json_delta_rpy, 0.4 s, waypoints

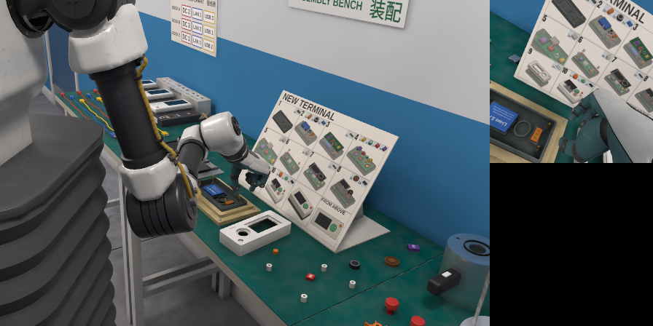R 439 -375 78, 15 11 -98, 61 -79 0, 17, tips 15 25 124, 15 69 126, 6 44 69, -10 41 60, -22 40 55. Base. Camera -625 -439 625, 91 6 -41, 9 -99 5

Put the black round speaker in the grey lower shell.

{"arm": {"position": {"x": -82.0, "y": -121.1, "z": -13.2}, "rotation": {"roll": -2.9, "pitch": 3.9, "yaw": 0.1}, "grip": 0.19, "thumb": {"thumb_x": -0.2, "thumb_y": -1.2, "thumb_z": 0.0}, "index": {"index_x": 0.0, "index_y": 1.2, "index_z": 0.0}, "middle": {"middle_x": 0.0, "middle_y": -0.7, "middle_z": 5.4}, "ring": {"ring_x": 0.0, "ring_y": -0.7, "ring_z": 5.6}, "little": {"little_x": 1.0, "little_y": -2.0, "little_z": 3.0}}, "base": {"forward": -0.2, "left": -0.1, "turn_left": 0.0}}
